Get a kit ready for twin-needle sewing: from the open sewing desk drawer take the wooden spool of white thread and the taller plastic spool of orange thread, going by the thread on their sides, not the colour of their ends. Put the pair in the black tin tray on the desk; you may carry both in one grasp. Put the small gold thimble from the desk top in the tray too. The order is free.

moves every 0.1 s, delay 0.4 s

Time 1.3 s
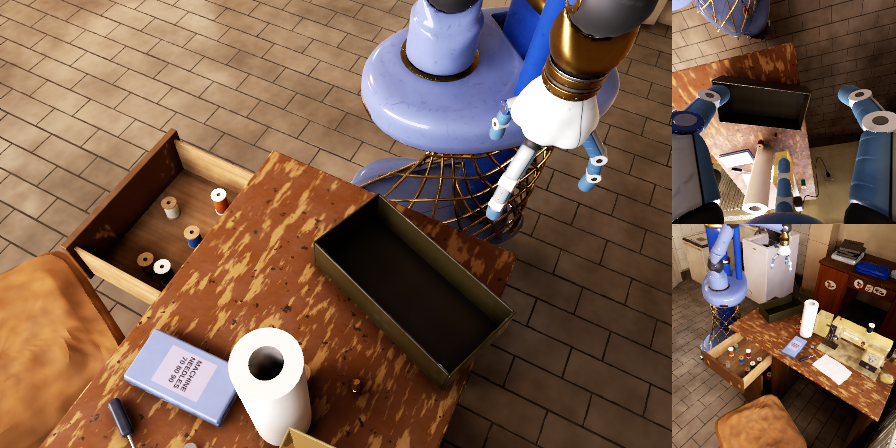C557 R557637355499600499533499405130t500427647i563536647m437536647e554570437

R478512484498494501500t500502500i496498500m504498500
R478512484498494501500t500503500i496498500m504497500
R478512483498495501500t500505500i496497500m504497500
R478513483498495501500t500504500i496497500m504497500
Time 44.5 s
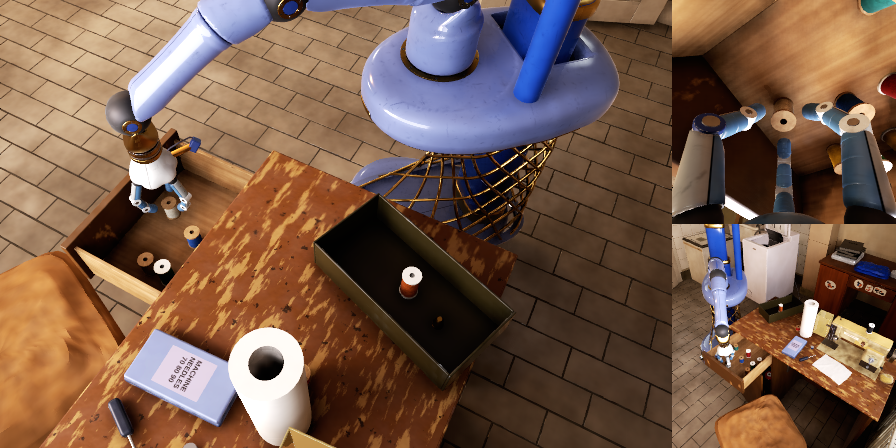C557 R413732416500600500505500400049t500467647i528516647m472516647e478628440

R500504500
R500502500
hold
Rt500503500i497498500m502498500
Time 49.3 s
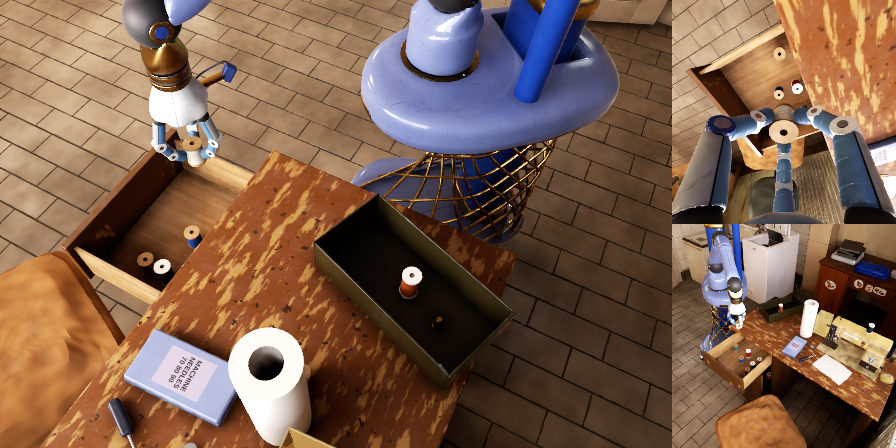C557 R442675401500600500511500401027t500479646i519511646m481511646e506585441

R539498482500497499500
R538499482500497499500e519493495
R539499481500497499500i494498498
R540499482500497500500
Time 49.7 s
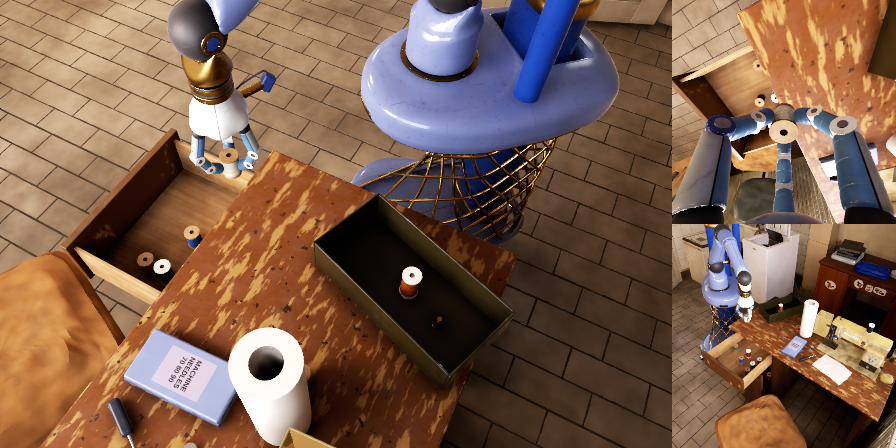C557 R458674393499600500515500401027t500479646i519511646m481511646e516579440

R539499482500497500500
R539501482501497499500
R539501482500497499500
R539501481500497499500
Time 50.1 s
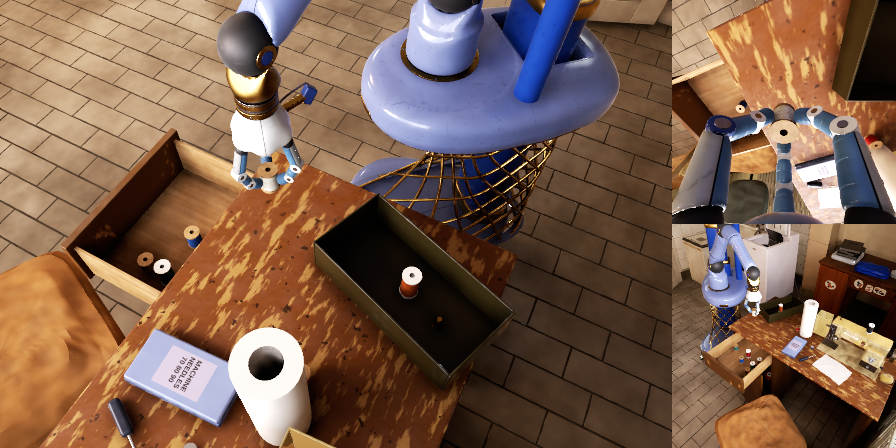C557 R474673385500600500519500402027t500479646i518511646m481511646e524576439

R539501482500497500500
R538502482500497500500
R537503483
R536506483500499499500
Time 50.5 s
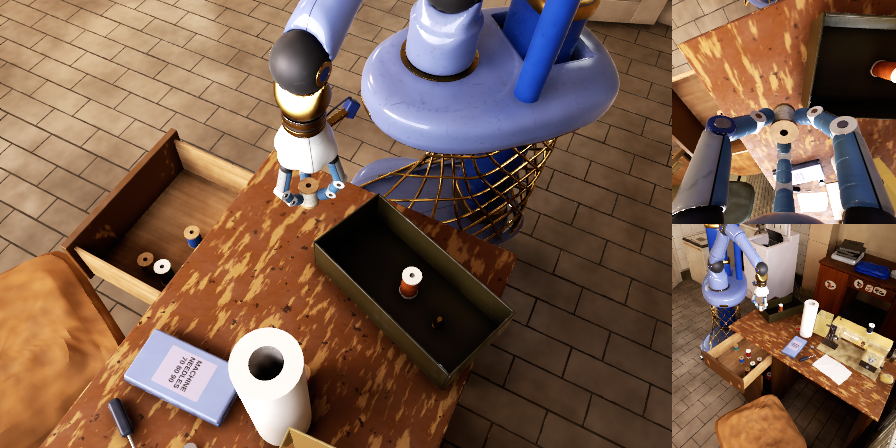C557 R491674377500600500524500403027t500479646i518511646m481511646e530574438

R533510484500499499500
R530513485
R524519488
R517525492
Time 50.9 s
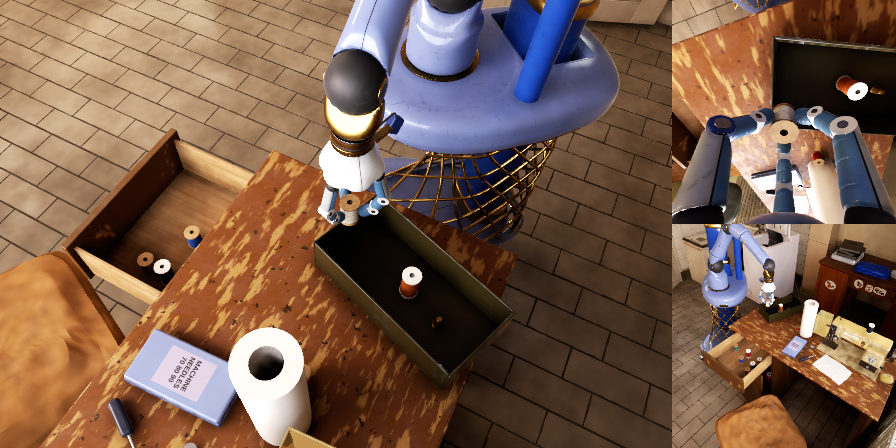C557 R506675370500600500526500404027t500479646i518511646m481511646e535574435

R510528496
R505527499
R502524499
R501522499i495496498m505497499
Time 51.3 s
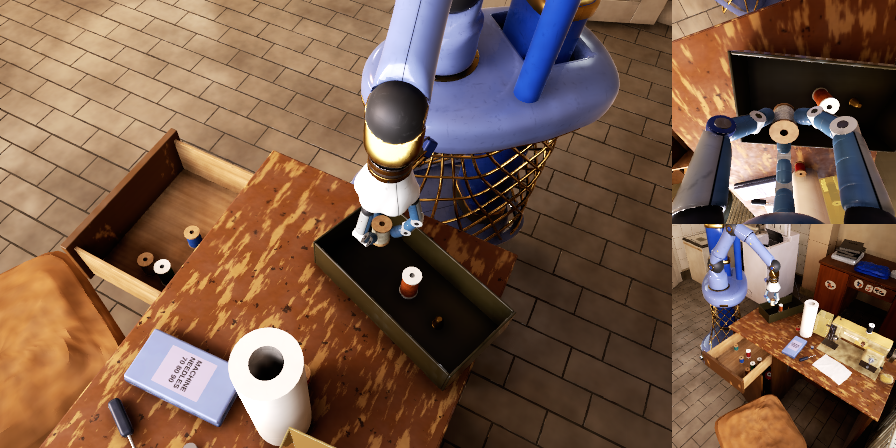C557 R518682364500600501527500404027t500479646i518511646m481511646e538576430

R500519500
R500517501
R500513501
R500510500
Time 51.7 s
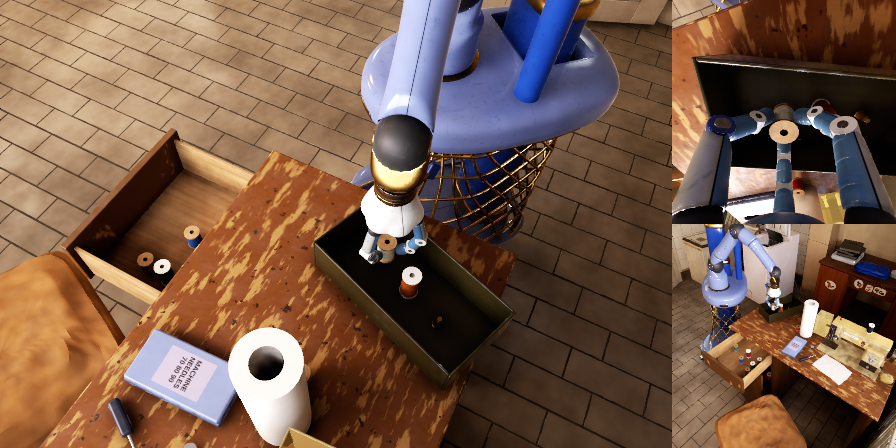C557 R520693363500600500527500404027t500479646i518511646m481511646e537580425

R500507500
R500505501
hold
hold
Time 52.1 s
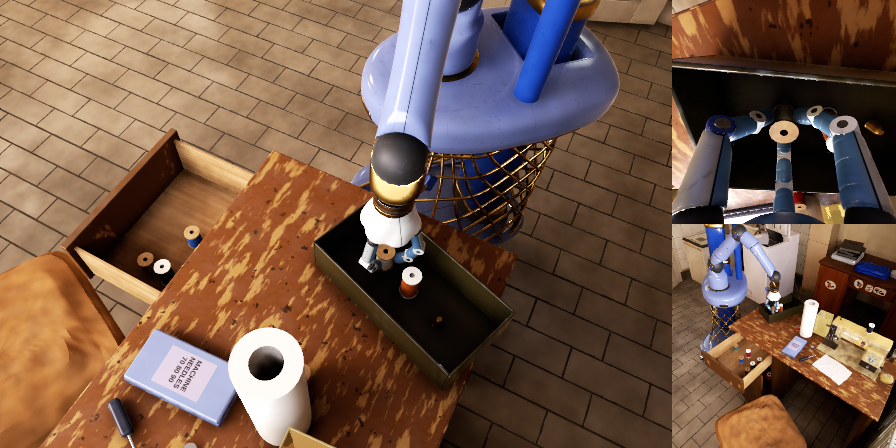C557 R520699363501600500527500404027t500479646i519511646m481511647e536582422

hold
Rt500502499i497499499m502498499
Rt500501500i499500500m501500500
Rt500499500i501500500m499501500
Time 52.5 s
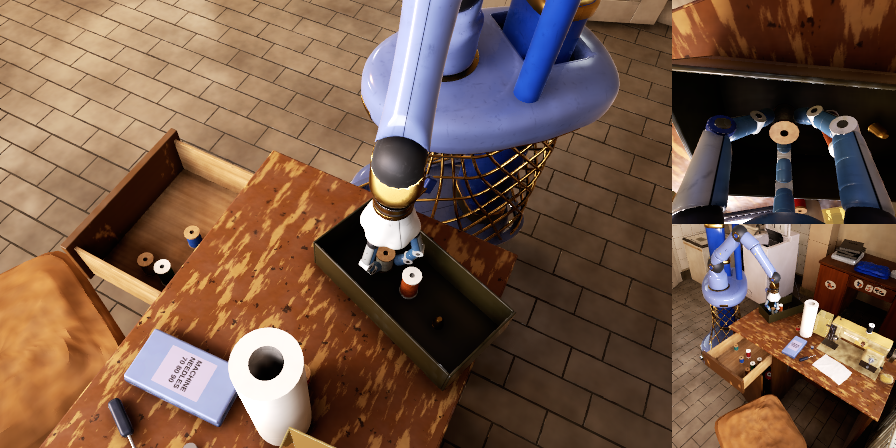C557 R520701363500600500527500404027t500479646i519511646m481511647e536583421

Rt500498500i502501500m499501500
Rt500497500i502501500m498501500
Rt500497500i503501500m498501500
Rt500492500i507504500m493504500
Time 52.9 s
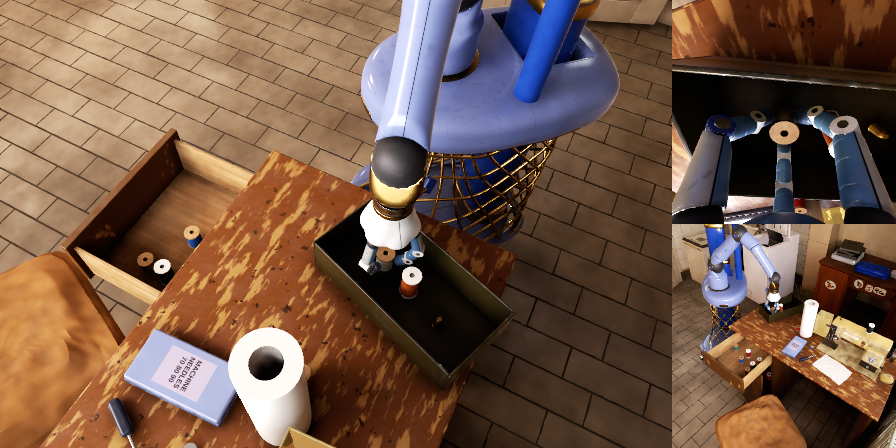C557 R520701363500600500527500404028t500479646i519511646m480512647e536583421

hold
Rt500494500
hold
hold
